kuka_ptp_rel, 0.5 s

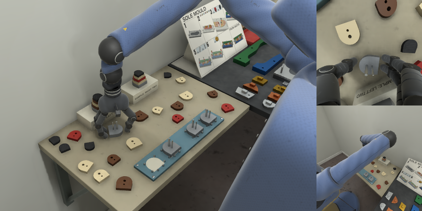R joints 104 12 -114 102 -67 9 119, 712 67 23, 0 1 -100, 52 86 1, 65, tips 0 -44 177, 15 43 179, -15 43 178. Torso joints 630. Base. Camera -119 675 967, 55 -55 -63, -71 -71 1

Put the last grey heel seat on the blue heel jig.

PTP_REL {A1 -0.11, A2 -0.05, A3 -0.03, A4 -0.10, A5 0.03, A6 -0.07, A7 -0.05}
GRIP(54.8)
SET_thumb({thumb_x 0.0, thumb_y 5.4, thumb_z 0.0})
SET_index({index_x 0.0, index_y -5.8, index_z -0.1})
SET_middle({middle_x 0.0, middle_y -5.6, middle_z 0.0})
